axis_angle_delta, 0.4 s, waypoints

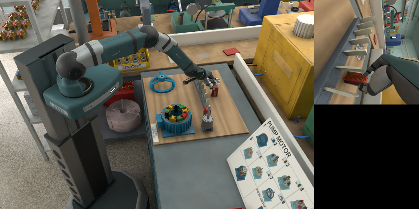R 367 675 79, 59 17 -79, -27 96 0, 12, tips 15 27 124, 15 64 125, 6 44 71. Base. Camera 891 -506 1113, -46 57 -68, 80 60 -4

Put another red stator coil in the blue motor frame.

position: 0.3 0.1 0.1; rotation: -0.11 0.74 -0.67 23.2; gripper: 0.0; thumb: 0.1 0.5 -0.1; index: 0.1 -0.5 -0.1; middle: 0.0 0.0 -0.4
base: 0.0 0.0 0.0
